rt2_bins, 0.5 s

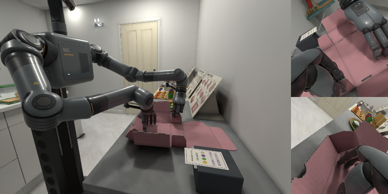R 484 36 18, 1 1 -100, 2 100 1, 84, tips 16 -3 125, 28 95 126, 6 99 124, -17 99 121. L 631 129 62, -14 -1 -99, -4 100 -1, 0, tips 16 -39 123, 24 -52 125, 6 -52 124, -13 -40 60. Base. Camera 638 -622 362, -23 94 -25, 97 23 -2

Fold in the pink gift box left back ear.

0 128 128 128 128 128 128 29 129 126 128 128 129 127 128 128 128 128 128 128 125 127 130 132 111 128 255 128 128 127 128 128 128 128 128 128 128 127 127 128 128 128
